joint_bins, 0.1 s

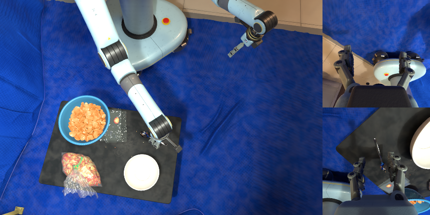R joints 45 6 62 5 -89 164, 596 -294 76, -1 0 -100, 23 -97 0, 56. L joints 32 0 94 0 -116 0, 488 241 144, -15 0 -99, 0 -100 0, 104. Torso joints 116. Camera 752 -404 1147, -24 18 -96, 59 80 0

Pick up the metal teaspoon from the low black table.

131 127 114 126 140 128 88 128 128 128 128 128 128 255 128
